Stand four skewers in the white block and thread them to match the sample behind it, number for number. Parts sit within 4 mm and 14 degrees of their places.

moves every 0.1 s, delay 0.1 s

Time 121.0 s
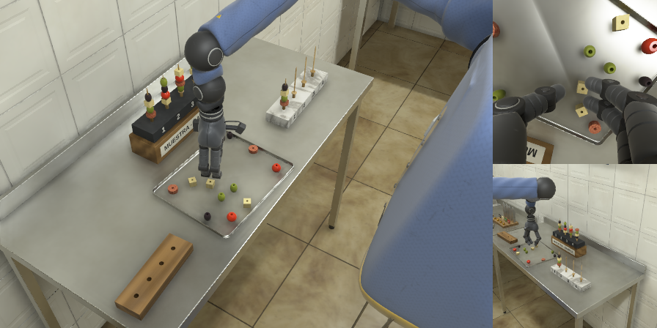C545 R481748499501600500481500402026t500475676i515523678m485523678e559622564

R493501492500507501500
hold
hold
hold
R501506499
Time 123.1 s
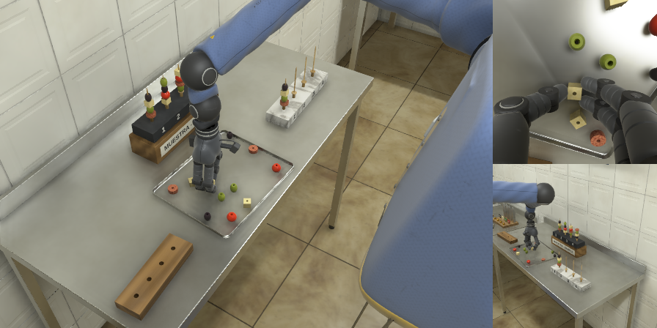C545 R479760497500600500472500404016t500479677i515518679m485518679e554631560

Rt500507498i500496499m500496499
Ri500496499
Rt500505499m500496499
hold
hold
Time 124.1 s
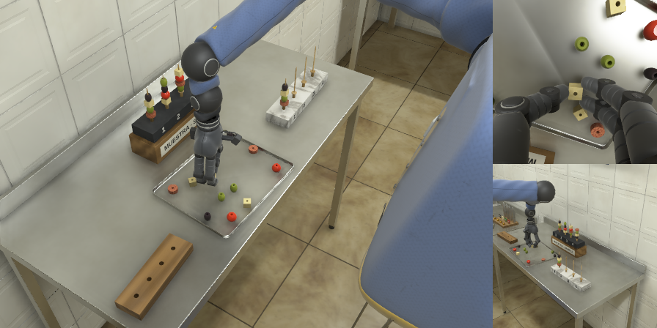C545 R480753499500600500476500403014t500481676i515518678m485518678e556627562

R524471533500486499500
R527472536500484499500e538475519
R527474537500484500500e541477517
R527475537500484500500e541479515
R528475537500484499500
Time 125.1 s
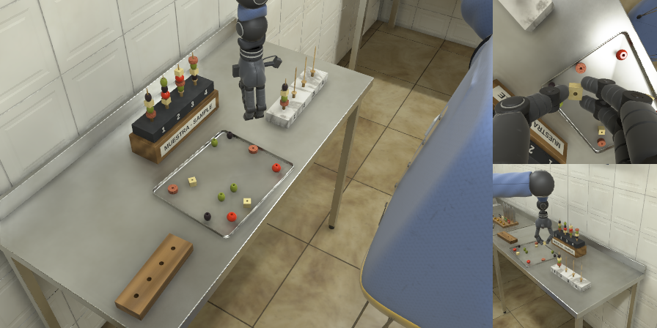C545 R508727539499600500532501405014t500481676i515518678m485518678e599607579

R529481540500484499500
R530484540501484499500
R530486540501484500500e541494502
R530487541500484500500
R530489541500485499500
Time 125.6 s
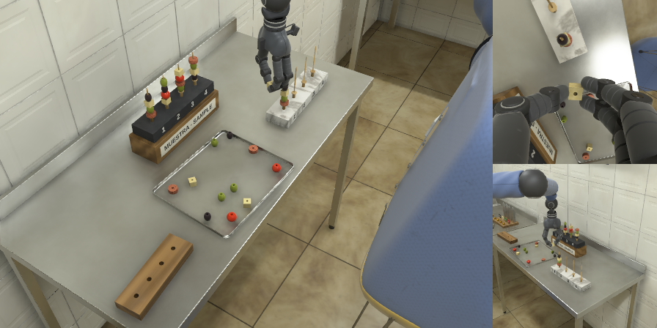C545 R523719561499600500558500419014t500481676i515518678m485518678e622601581

R530492541501485499500
R529493540501484500500e532499498
R527494537501484500500e529501498
R523495530501484500500e522502498
R517497521501486499500
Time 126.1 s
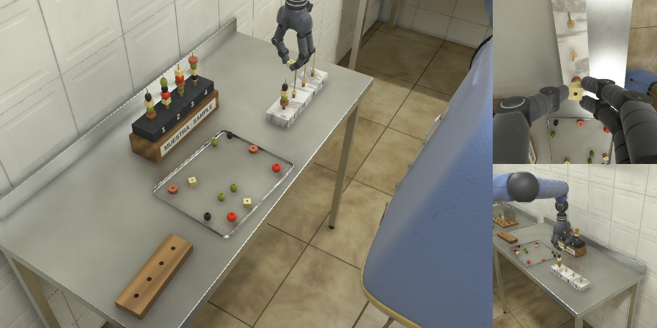C545 R538716582499600500579500439014t500481676i515518678m485518678e641601581

R510498513501490499500
R504498506501495500500
hold
hold
hold
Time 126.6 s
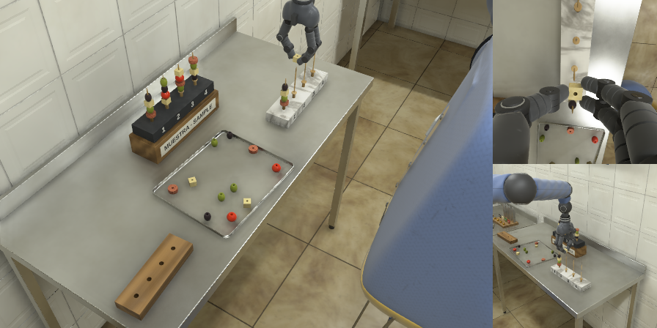C545 R542716588500600500586500449014t500481676i515518678m485518678e646601580

hold
R500503500
R500508502
R501510502
R500510501
R500509499
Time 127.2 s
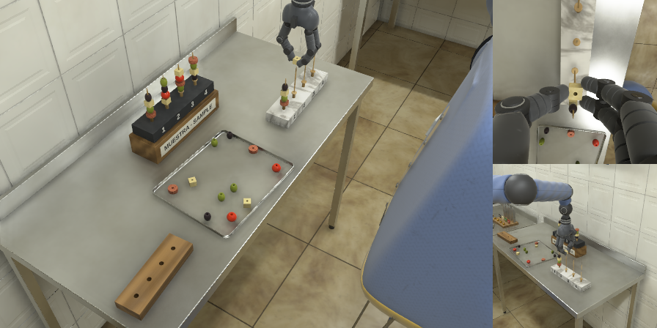C545 R542719589500600500586500449014t500481676i515518678m485518678e645602580

R501508498
R501507498
R500510499
R500516499
R500522498e492506501
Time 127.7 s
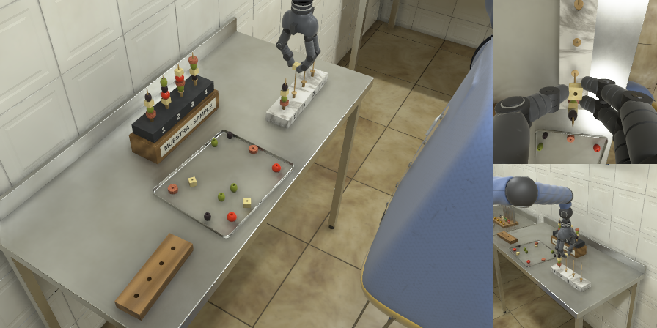C545 R542724589500600500586500449014t500481676i515518678m485518678e644605581

R500524498e492507501
R499524498
R501525498
R501524498
R501521499
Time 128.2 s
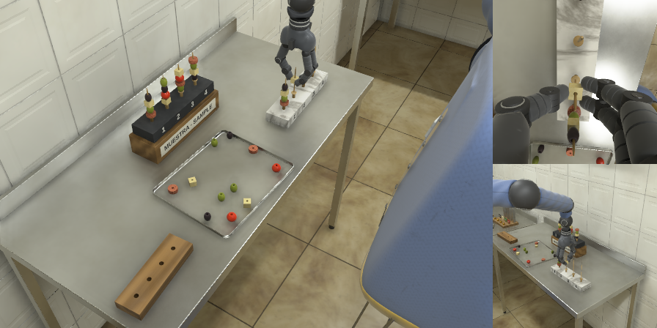C545 R541738589500600500586500449014t500481676i515518678m485518678e641609581

R500517498
R500510498
R500505498t500503499i500497499m500497499
Rt500501500i500499500m500499500
Rt500499500i500501500m500501500
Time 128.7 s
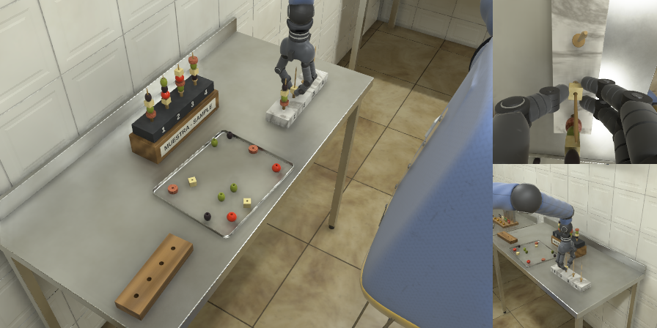C545 R542746589500600500586500449014t500481677i515518678m485518678e639612582

Rt500498500i500502500m500502500
Rt500497500i500504500m500504500
Rt500496500i500505500m500505500
Rm500503500
Rm500502500
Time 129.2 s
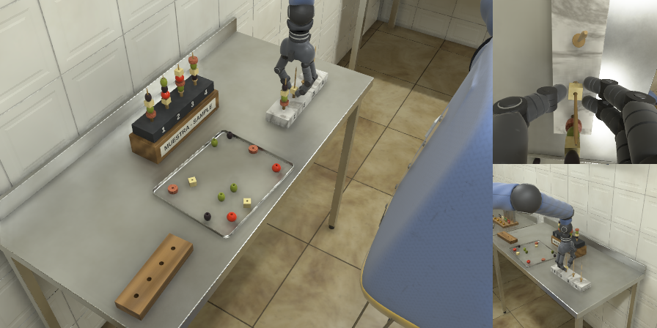C545 R541746589500600500586500449022t500477677i515521678m485522678e639612582

hold
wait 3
R500487499
R500474498
R500463498e507486499
R501460498e506485499
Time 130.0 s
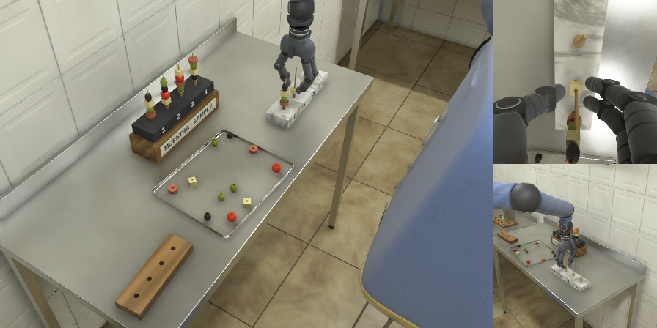C545 R541741589499600500586501449026t500475677i515524679m485524678e641611582

R499458498e505484498
R500461496500499499500t500498500i500502500m500502500
R497463488500495499500
R494468478499490499500t500498500
R492481467500485499500
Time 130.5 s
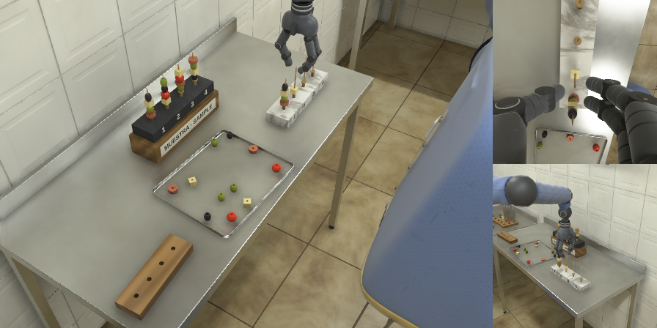C545 R541722587499600501587501451028t500474677i515525679m485525678e645603580

R492492462500482499500
R492502460500480500500
R492509462499480500500e486501502
R492513463499480500500e483501502
R491514463500480500500e482503502
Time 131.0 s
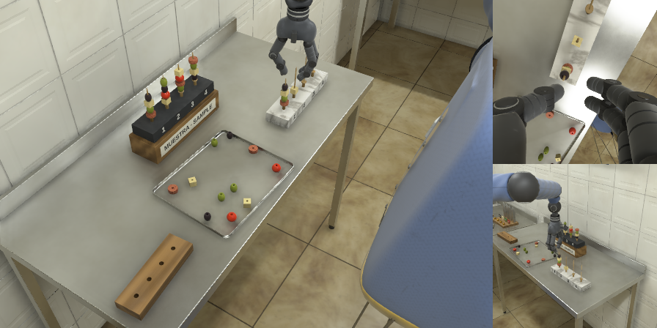C545 R537719569500600501598500482030t500473677i515526679m485526678e639601581

R492516462500481500500e480505501
R492516463499480500500
R493516464499480500500
R493517464500480500500
R493518464500481500500
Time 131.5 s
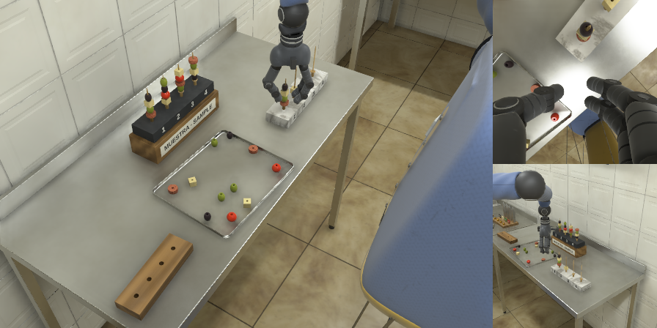C545 R533728550500600500598500518030t500473677i515526679m485526678e627602581

R492518464499481501500e475506499
R492518464499480501500e476508499
R492518465500480500500e474511499
R493519464500480500500e472512498
R493518465500481500500e471510497
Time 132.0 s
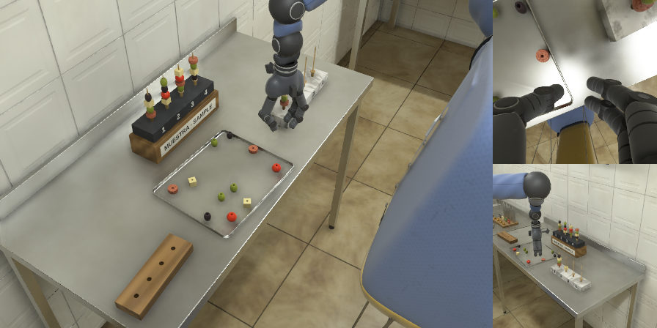C545 R529738532500600500586500552030t500473677i515526679m485526678e612606581

R493519464500481500500e472511497
R493518466500481501500e471512495
R494514473500483501500e478510496
R496509481499487500500
R499505490499493500500
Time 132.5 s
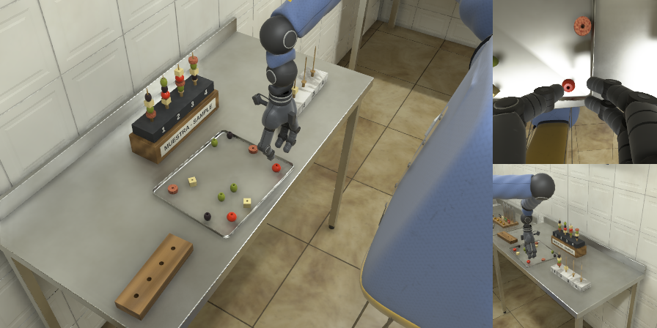C545 R525748516500600501563499578030t500473677i515526679m485526678e595611578

hold
hold
hold
R501505497
R501512496
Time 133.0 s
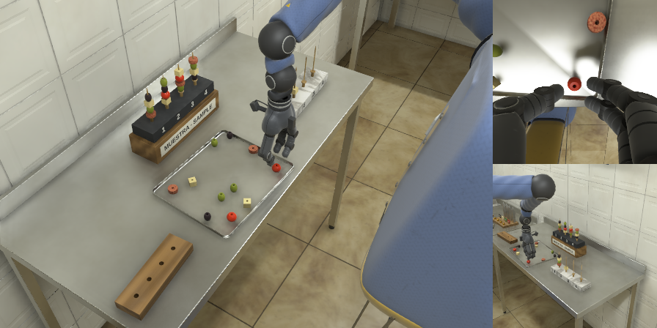C545 R525750513500600500558500581030t500473677i515526679m485526678e594612578

R502516497
R501516498
R501514498
R501510499
R501505498
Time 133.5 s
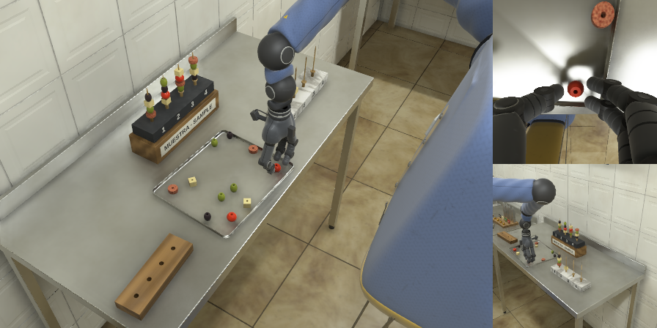C545 R525758513500600500558500581030t500473677i515526679m485526678e592617577

R500502498
hold
hold
Rt500505500i500495500m500495500
Rt500506500i500494500m500494500
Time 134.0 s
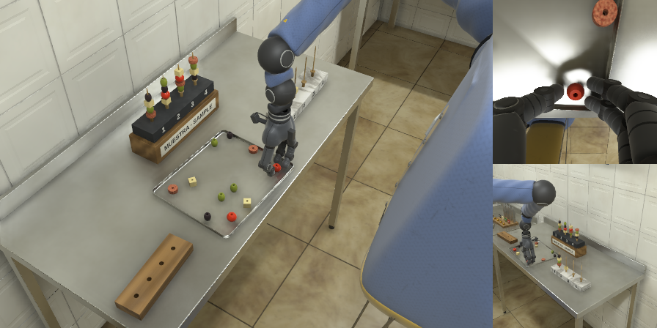C545 R525760513500600500558500581030t500473677i515526679m485525678e592619577

Rt500506500i500494500
Rt500506500i500494500m500494500
Rt500506500i500494500m500494500
Rt500501499i500494499m500499499
Rt500503498i500497498m500497498
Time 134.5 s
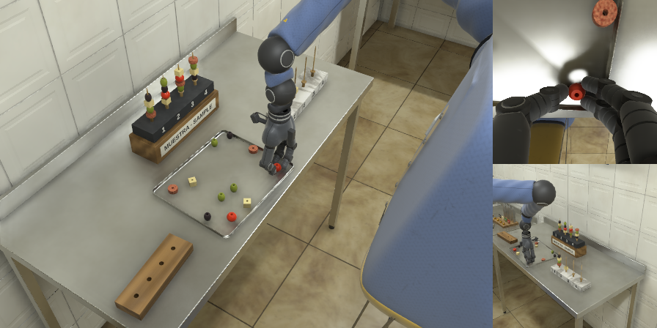C545 R525759513500600500558500581016t500480678i515518679m485519679e592619577

Rt500505497i500497498m500496498
Rt500506498i500499499m500497499
Rt500504499i500498499
hold
Ri500497499
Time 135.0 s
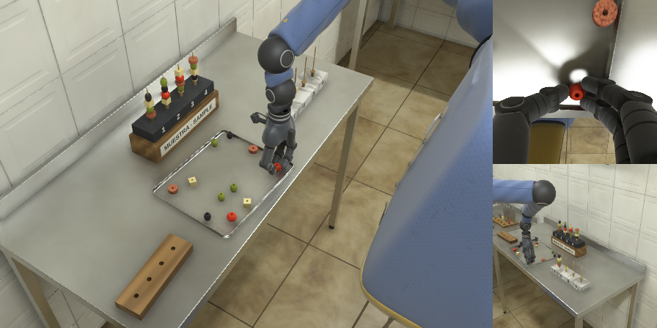C545 R525760513500600500558500581015t500481676i515518678m485518678e592619577

hold
R500497499
R500491499
R501483500
R503475507501505500500
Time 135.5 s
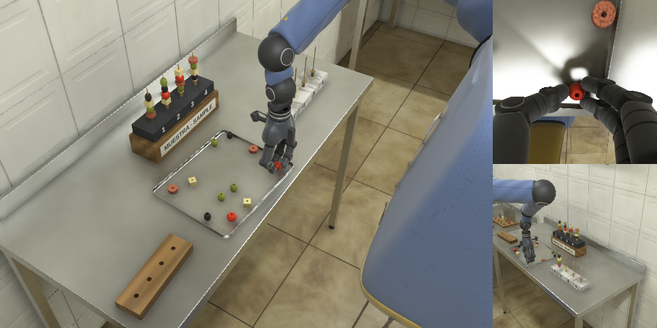C545 R525757513500600500558500581015t500481677i515518678m485518678e592618578

R505470516501510500500e523482505
R506469524500515500500e529481505
R507471528500518499500t500504499e533482506
R507472530500519499500e534487505
R506473531500520500500i500496499e535489504
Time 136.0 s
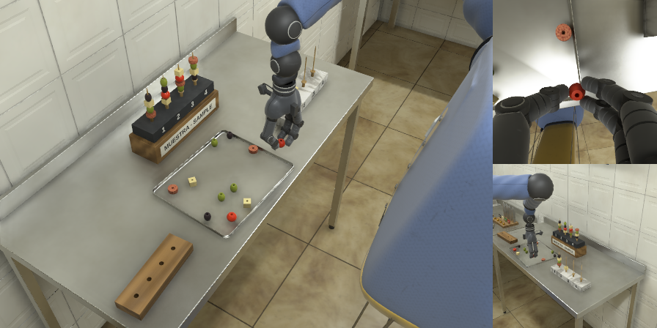C545 R528743524500600500576500566015t500481677i515518678m485518678e604609580

R507474531500520500500e534488503
R507474531500520500500
R507475532501520499500
R508477533501519499500
R507477534500519500500
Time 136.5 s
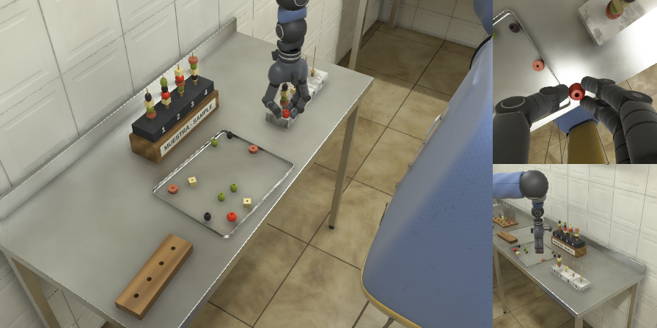C545 R531730542500600500594500534015t500481677i515518678m485518678e621603581

R508478534500520500500i500497499
R508480535501520499500i500498499
R509482536501520499500e522496499
R508484537500520500500i500497499e520496498
R509486537500519500500
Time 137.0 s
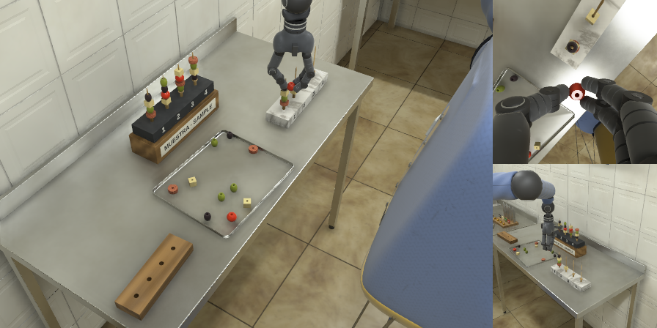C545 R536720561500600500600500498015t500481677i515518678m485518678e635601581

R509488537501519499500
R509490538501520500500
R509492537501520500500
R509494534501519500500
R506496526501516500500e504499499
